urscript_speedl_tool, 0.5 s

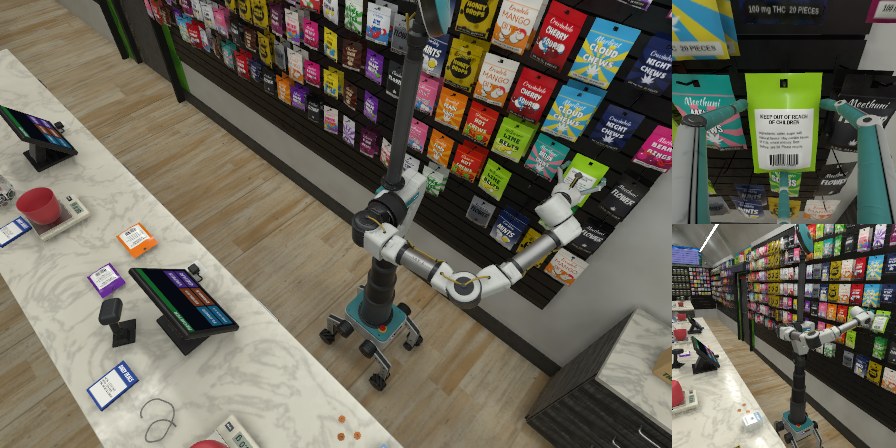R 853 1008 1005, 66 26 70, 54 48 -69, 139, tips 0 -68 202, 59 34 203, -80 46 201. Base. Camera 1470, 1 78 62, 100 -1 0

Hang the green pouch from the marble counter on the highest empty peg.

speedl(in_tool([0.001, 0.000, 0.032, 0.09, 0.16, -0.01]), a=5)
rq_move(73)
set_thumb([0.000, 0.000, 0.000])
set_index([0.000, 0.000, 0.000])
set_middle([0.000, 0.000, 0.000])
set_base([0.000, 0.000, 0.000])
